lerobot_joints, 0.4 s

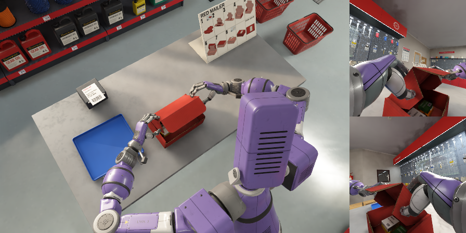R joints 86 66 -94 90 19 46 91, 490 -164 162, -1 89 -45, 71 32 62, 47, tips 15 16 124, 21 78 125, 4 78 125, -12 78 122. L joints 84 60 -92 102 32 28 76, 485 70 163, 3 -89 -45, -72 29 -63, 47, tips 15 -16 124, 21 -78 125, 4 -78 126, -12 -79 122. Torso joints 480. Base. Camera 89 331 1235, 32 -29 -90, -58 -81 6
{"right_j1.pos": 85.9, "right_j2.pos": 65.9, "right_j3.pos": -94.3, "right_j4.pos": 89.6, "right_j5.pos": 19.3, "right_j6.pos": 46.2, "right_j7.pos": 91.3, "right_grip.pos": 49, "right_thumb_x.pos": 14.8, "right_thumb_y.pos": 15.7, "right_thumb_z.pos": 123.9, "right_index_x.pos": 20.6, "right_index_y.pos": 77.7, "right_index_z.pos": 124.9, "right_middle_x.pos": 4.1, "right_middle_y.pos": 77.9, "right_middle_z.pos": 124.9, "right_ring_x.pos": -12.2, "right_ring_y.pos": 78.4, "right_ring_z.pos": 121.5, "left_j1.pos": 83.6, "left_j2.pos": 60.0, "left_j3.pos": -92.2, "left_j4.pos": 101.5, "left_j5.pos": 31.7, "left_j6.pos": 28.2, "left_j7.pos": 76.2, "left_grip.pos": 49, "left_thumb_x.pos": 14.7, "left_thumb_y.pos": -15.8, "left_thumb_z.pos": 124.5, "left_index_x.pos": 20.8, "left_index_y.pos": -78.0, "left_index_z.pos": 125.5, "left_middle_x.pos": 4.0, "left_middle_y.pos": -77.7, "left_middle_z.pos": 125.5, "left_ring_x.pos": -12.2, "left_ring_y.pos": -78.6, "left_ring_z.pos": 121.7, "t1.pos": 480.0, "forward.pos": 0.0, "left.pos": 0.0, "turn_left.pos": 0.0}

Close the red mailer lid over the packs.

{"right_j1.pos": 82.0, "right_j2.pos": 66.0, "right_j3.pos": -92.0, "right_j4.pos": 89.7, "right_j5.pos": 21.0, "right_j6.pos": 48.1, "right_j7.pos": 83.2, "right_grip.pos": 46, "right_thumb_x.pos": 15.6, "right_thumb_y.pos": 17.2, "right_thumb_z.pos": 123.7, "right_index_x.pos": 21.6, "right_index_y.pos": 74.8, "right_index_z.pos": 124.8, "right_middle_x.pos": 4.1, "right_middle_y.pos": 77.8, "right_middle_z.pos": 124.9, "right_ring_x.pos": -12.2, "right_ring_y.pos": 78.4, "right_ring_z.pos": 121.5, "left_j1.pos": 78.7, "left_j2.pos": 59.7, "left_j3.pos": -88.9, "left_j4.pos": 101.3, "left_j5.pos": 32.3, "left_j6.pos": 30.5, "left_j7.pos": 68.6, "left_grip.pos": 47, "left_thumb_x.pos": 15.8, "left_thumb_y.pos": -16.3, "left_thumb_z.pos": 124.5, "left_index_x.pos": 21.8, "left_index_y.pos": -75.8, "left_index_z.pos": 125.5, "left_middle_x.pos": 4.0, "left_middle_y.pos": -78.0, "left_middle_z.pos": 125.0, "left_ring_x.pos": -12.3, "left_ring_y.pos": -78.5, "left_ring_z.pos": 121.7, "t1.pos": 480.0, "forward.pos": -0.2, "left.pos": -0.2, "turn_left.pos": 0.0}
